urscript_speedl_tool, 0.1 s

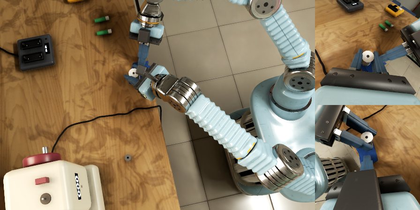R -55 893 392, -18 72 -67, -97 0 25, 0. L -81 874 343, -64 59 49, 60 -1 80, 31. Camera 920, -1 96 27, 100 1 0

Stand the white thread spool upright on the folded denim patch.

speedl(in_tool([0.000, 0.000, 0.000, 0.00, 0.00, 0.00]), a=5) # right
rq_move(255) # right
speedl(in_tool([-0.013, -0.005, -0.001, 0.00, 0.00, 0.00]), a=5) # left
rq_move(178) # left
